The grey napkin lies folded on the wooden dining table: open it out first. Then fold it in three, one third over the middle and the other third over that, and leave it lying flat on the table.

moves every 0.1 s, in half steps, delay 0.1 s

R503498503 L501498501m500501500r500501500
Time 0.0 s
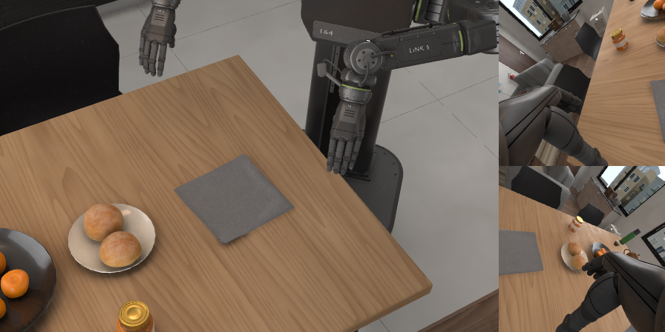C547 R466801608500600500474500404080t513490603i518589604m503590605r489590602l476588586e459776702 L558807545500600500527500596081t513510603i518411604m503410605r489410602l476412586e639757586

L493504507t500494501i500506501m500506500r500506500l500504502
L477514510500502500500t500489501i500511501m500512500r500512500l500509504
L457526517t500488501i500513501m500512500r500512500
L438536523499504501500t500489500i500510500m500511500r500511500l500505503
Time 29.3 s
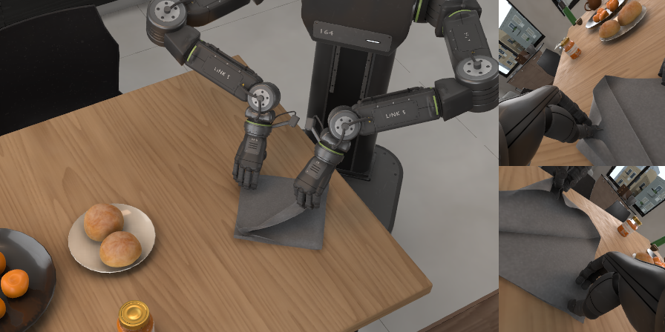C547 R519865575500600500473500404024t513521605i518558605m503558605r490558602l477560592e466801641 L544848545498600497563504577000t512468605i517458605m504459606r489462602l477460592e633786577

Rt500505500i500494500m500495500r500495500l500495500
Rt500505500i500494500m500495500r500495500l500495500
Rt500505500i500494500m500495500r500495500l500495500
Rt500506500i500494500m500494500r500494500l500494500
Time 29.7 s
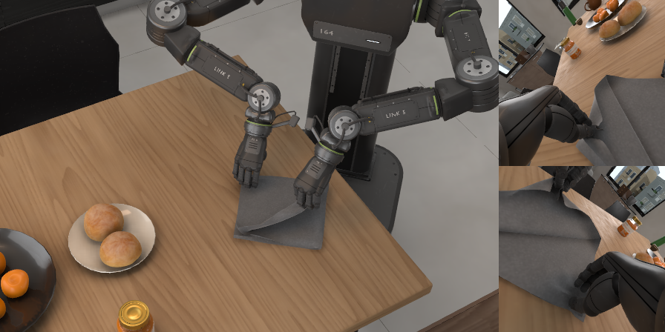C547 R519865575500600500473500404013t512525605i518551606m503551606r490551602l477553592e466801641 L544848545498600497563504577000t512468605i517458605m504459606r489462602l477460592e633786577

Rt500506500i500494500m500494500r500494500l500494500
Rt500507500i500493500m500494500r500494500l500494500
Rt501507500i500493499m500494500r500494500l500494500
Rt501509499i500493498m500494499r500494500l500494500
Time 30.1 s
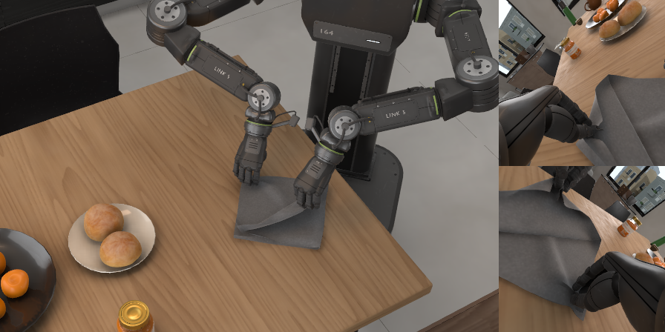C547 R519865575500600500473500404003t512529605i518545606m503545606r490545603l476546592e466801641 L544848545498600497563504577000t512468605i517458605m504459606r489462602l477460592e633786577

Ri500497499m500496499l501495500
Rt501509498i500497499m500498499r500497499
Ri499497499m500498499
hold
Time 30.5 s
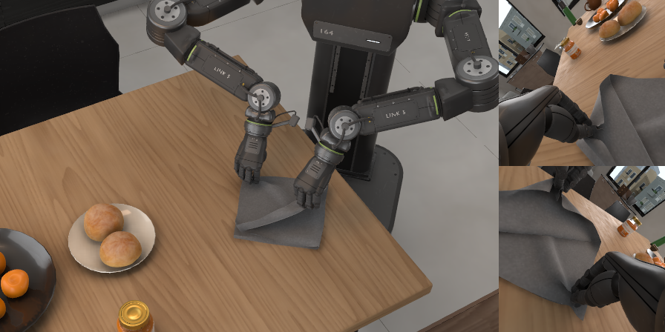C547 R519865575500600500473500404000t512531606i518541605m503542606r489539602l477540592e466801641 L544848545498600497563504577000t512468605i517458605m504459606r489462602l477460592e633786577

hold
hold
hold
hold
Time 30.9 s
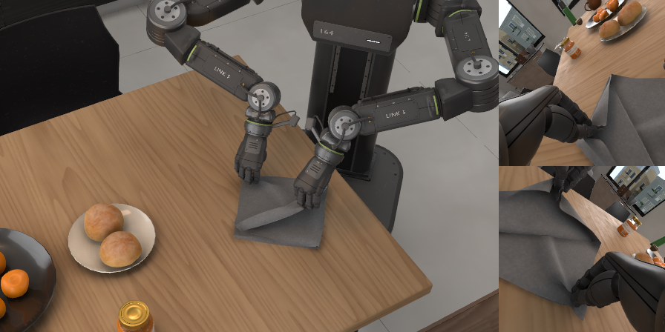C547 R519865575500600500473500404000t512531606i517541605m503542606r489538602l477540592e466801641 L544848545498600497563504577000t512468605i517458605m504459606r489462602l477460592e633786577

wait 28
R500496500
R500486500497500500500
R499470499
R499454496t501507498i500497499
R499444493497498500500
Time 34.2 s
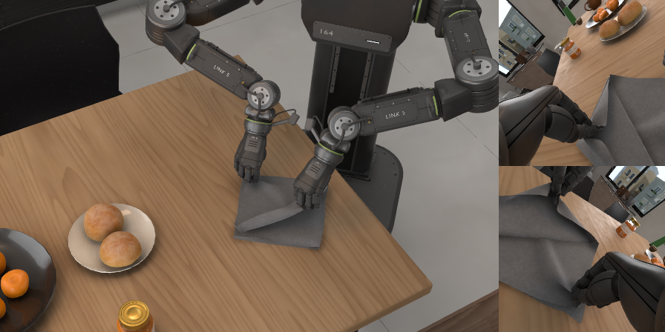C547 R519863575500600499473499404000t512533606i517540605m503542606r489538602l477540592e465801641 L544848545498600497563504577000t512468605i517458605m504459606r489462602l477460592e633786577

R496440490499494501500
R495448488t501507498
R495458491500494500500
R498474494500496500500
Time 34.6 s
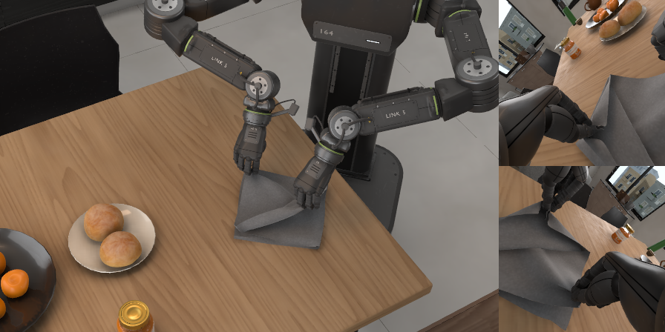C547 R518854573500600498475498403000t512533606i518540605m503542606r489538602l477540592e464797642 L544848545498600497563504577000t512468605i517458605m504459606r489462602l477460592e633786577

hold
hold
hold
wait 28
R497488497499498501500e500488500 L503490503500502500500e497500500
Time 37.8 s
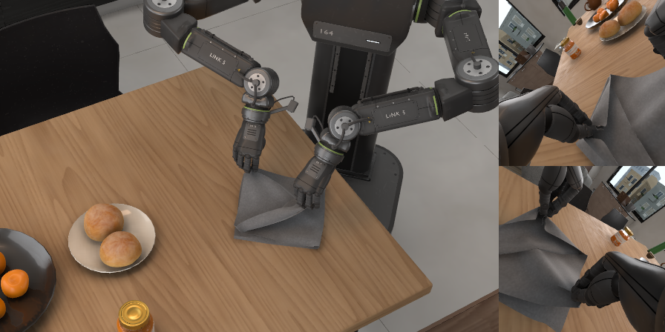C547 R518852572500600498477498403000t512534606i518540605m503542606r489538602l477540592e464796643 L544848545498600497563504577000t512468605i517458605m504459606r489462602l477460592e633786577

R495476491496494501500t501511496i500495498m501497498 L505480506499504501500e507488502
R490458482491488502500t502516494i499493497m501495497 L508464509497506503500
R486444475489484502500 L509450510496510504500
R481430469486480502500 L512436513494512505500
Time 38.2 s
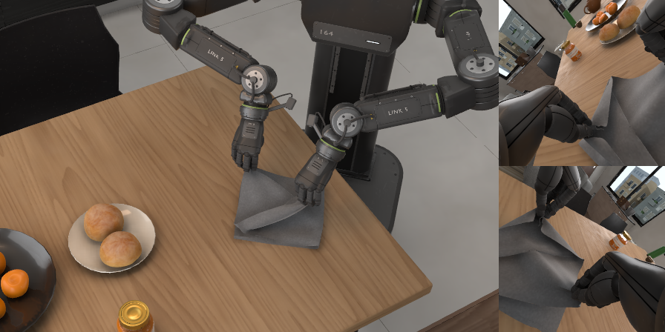C547 R517848570499600496481495402000t512535605i518540605m503542606r489538602l477540592e464793643 L545844546497600496565505576000t512468605i517458605m504459606r489462602l477460592e634784577

R477420465483476502500i499493497m500495498 L513426512494514505500
R475412460483474502500 L513420515495514507500
R474408459482474500500 L513420515495514507500
R474408459482474500500e493472519 L515418516494514508500e535464512
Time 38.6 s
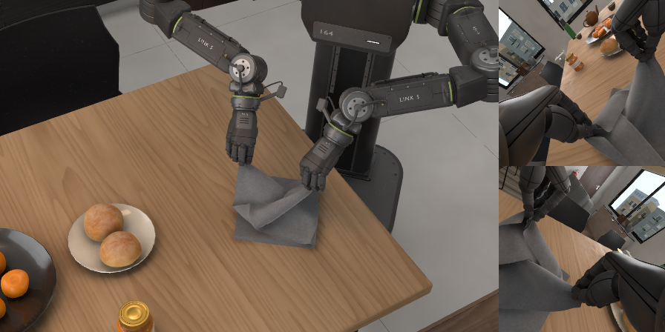C547 R513836564499599487493487401000t512535605i517540605m503542606r489538602l477540592e462790647 L547833547493600493570510571000t512468605i517458605m504459606r489462602l477460592e639780578

R474410459482474500500e496474514 L516420515493514507500
R475416463482476500500e496476514 L515424514494514505500
R478424466483478499500 L513432512494512505500
R482438473486484499500 L511446509497510505500
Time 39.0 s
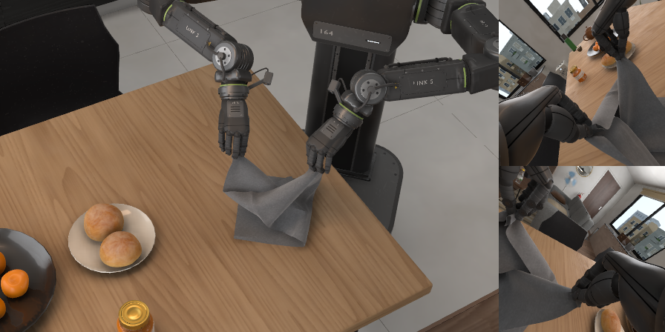C547 R508820556502597477509477403000t512535605i517540605m503542606r489538602l477540592e461785651 L549819549489599490575515564000t512468605i517458605m504459606r489462602l477460592e646773580

R487452479490488498500 L508460509498508504500
R492470488494492500500 L505474506
hold
hold
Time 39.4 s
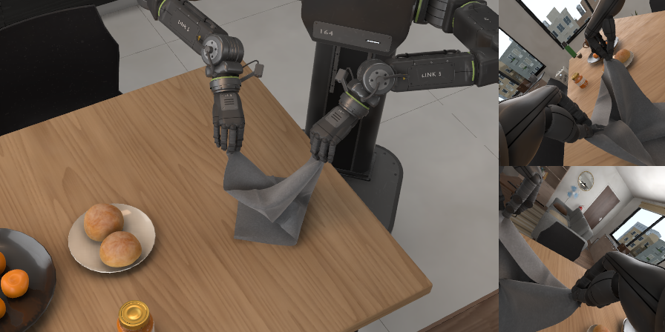C547 R506815553504596473514473405000t512535605i517540605m503542606r489538602l477540592e461784651 L549814550486599489577517561000t512468605i517458605m504459606r489462602l477460592e648772581

hold
hold
hold
hold
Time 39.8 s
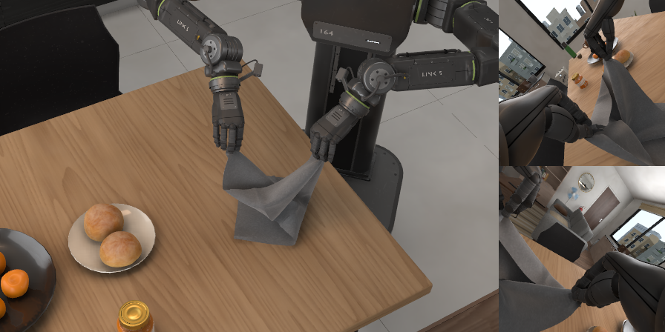C547 R506814553504596473514472405000t512535605i517540605m503542606r489538602l477540592e461784651 L550814550486599490577517561000t512468605i517458605m504459606r489462602l477460592e648772581

hold
hold
hold
hold
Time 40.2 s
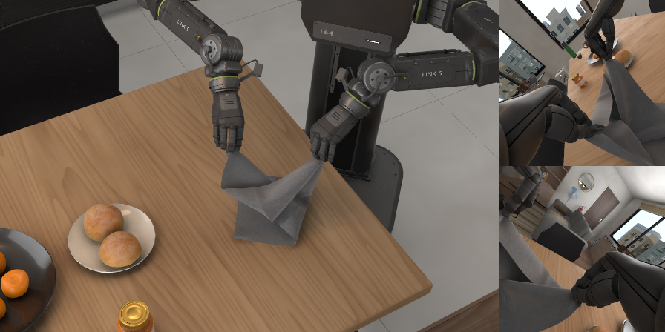C547 R506814553504596473514473405000t512535605i517540605m503542606r489538602l477540592e461784651 L550814550486599490577517561000t512468605i517458605m504459606r489462602l477460592e648772581

hold
hold
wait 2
R502490496 L504490502499500501500
R502480490497498500500 L505480503
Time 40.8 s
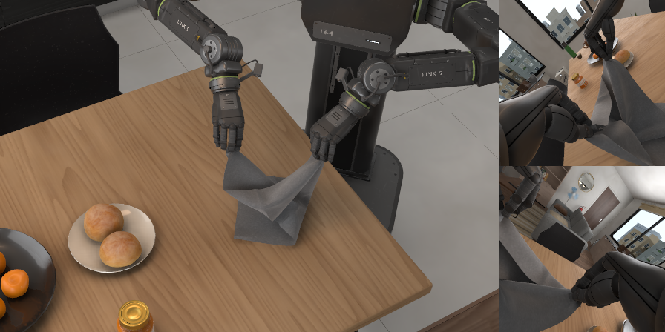C547 R506814553504596473514473405000t512535605i517540605m503542606r489538602l477540592e461784651 L550814550486599490577517561000t512468605i517458605m504459606r489462602l477460592e648772581

R500466482496496498500 L507466505497502503500
R498454477494494500500 L508454506496504504500
R496440469493492498500 L511440506497506505500
R496428463492490500500 L512428508495508507500
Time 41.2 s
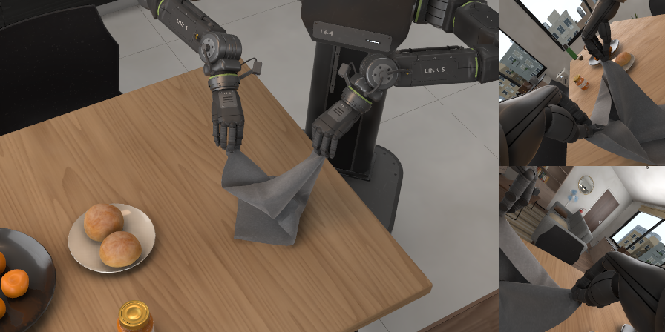C547 R506810551505596472516471406000t511535605i517540605m503542606r489538602l477540592e461783650 L550810551485598488577519561000t512468605i517458605m504459606r489462602l477460592e650770582

R497422457490488498500 L515424508495508507500e518476514
R497420457490488498500 L515420511495508507500e519474515
R497420457490488498500 L515420511495508507500e516474515
R495418456490490498500 L515418511495506507500
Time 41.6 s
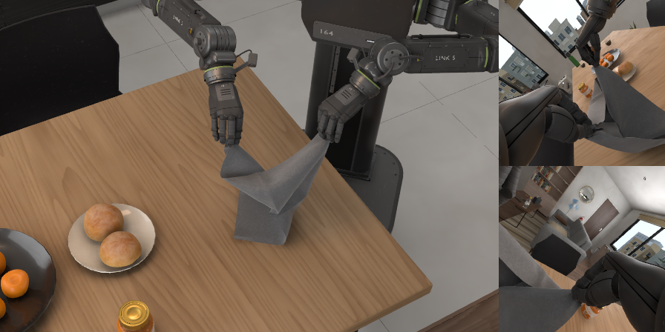C547 R505797543508594468522467408000t511535605i517540605m503542606r489538602l477540592e465779644 L552797552481597486579523556000t512468605i517458605m504459606r489462602l477460592e654766585

R495418456490490498500 L514418509495508507500
R495418456490490498500e534476459 L514420509495508507500
R497420457490488498500e537476457 L515420508495508507500
R497420457490488498500e539476457 L515420508495506507500
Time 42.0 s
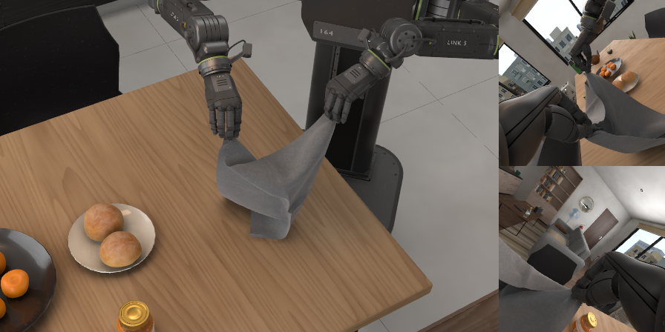C547 R504786537511593464526463411000t511535605i517540605m503542606r489538602l477540592e468776640 L554786553477596485580527553000t512468605i517458605m504459606r489462602l477460592e655763586

R495422459489490497500 L514422509495506507500
R495426461490490498500 L514426509497506505500
R496436466492492497500 L512436508497506505500
R499446472493492498500 L509444508497506505500
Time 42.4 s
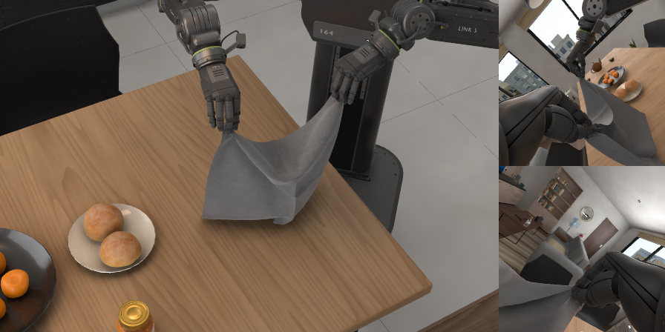C547 R503772528515590460532457415000t511535605i517540605m503542606r489538602l477540592e476772631 L556772554473595484581532549000t512468605i517458605m504459606r489462602l477460592e657760588

R500460479 L508460506
R501472486496496498500 L505470506
R499482493 L504482504500502503500
R500490497497500500500
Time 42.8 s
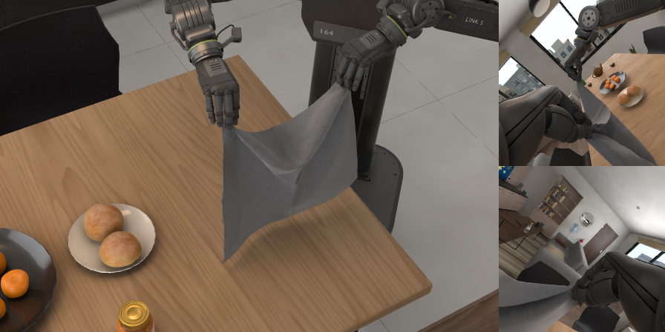C547 R503766525517590459534455417000t511535605i517540605m503542606r489538602l477540592e480770628 L557766554471594483582534547000t512468605i517458605m504459606r489462602l477460592e657759589

hold
hold
hold
hold
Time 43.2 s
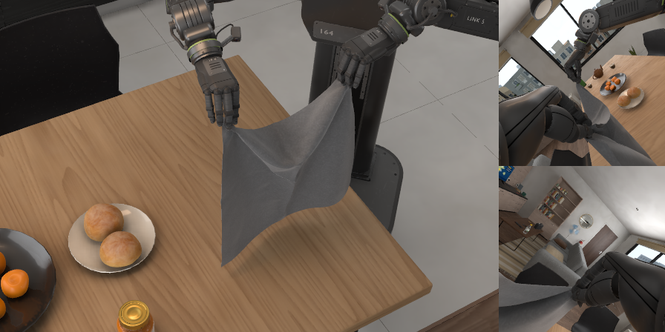C547 R503765524517589458534455418000t511535605i517540605m503542606r489538602l477540592e481770627 L557765554470594483582534546000t512468605i517458605m504459606r489462602l477460592e657759589

hold
R501498504 L500500503
R500498506
hold
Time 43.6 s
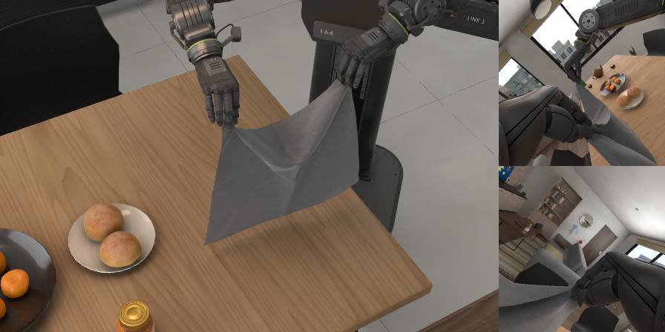C547 R503765524517589458534454418000t511535605i517540605m503542606r489538602l477540592e481770627 L557765554470594483582535546000t512468605i517458605m504459606r489462602l477460592e657759589

hold
hold
hold
hold
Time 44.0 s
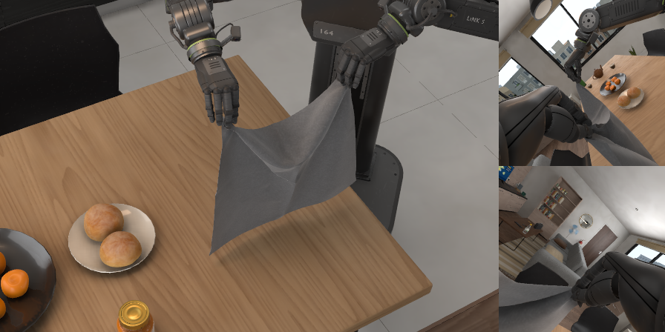C547 R503765524517589458534454418000t511535605i517540605m503542606r489538602l477540592e481770628 L557765555470594483582534546000t512468605i517458605m504459606r489462602l477460592e657759589

hold
hold
hold
hold
